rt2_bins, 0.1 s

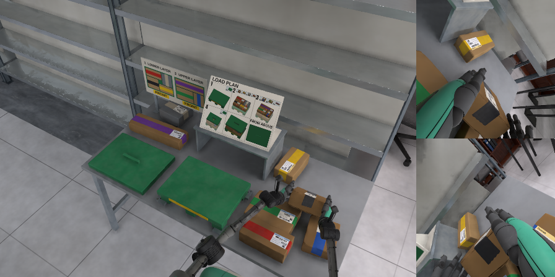R 859 -58 203, 38 90 -21, 83 -43 -36, 28, tips 56 104 74, 27 143 97, 7 150 104, -19 146 96, -41 123 84. L 862 -12 209, 45 -85 -29, -68 -53 50, 29, tips 56 -104 74, 27 -143 96, 5 -152 103, -17 -144 98, -40 -123 86. Base. Camera -261 -239 1643, 60 40 -70, 53 -85 -3

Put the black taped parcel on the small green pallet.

0 128 128 128 128 128 128 187 128 128 128 128 128 128 128 129 128 128 128 128 128 128 128 128 128 128 128 128 128 217 128 128 128 128 128 128 128 128 128 128 128 128 128 128 128 126 128 128
